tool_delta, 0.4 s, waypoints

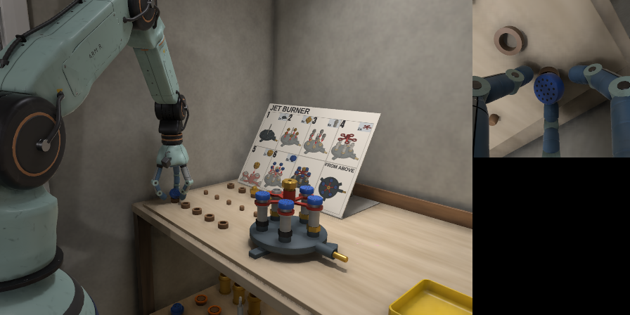R -182 344 1005, 0 100 -1, -85 0 52, 43, tips 0 -30 147, 26 15 147, -25 15 147. Camera 379, 0 23 97, 100 0 0

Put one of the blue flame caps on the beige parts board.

R500500484497501504501t500500500i501500500m500500500
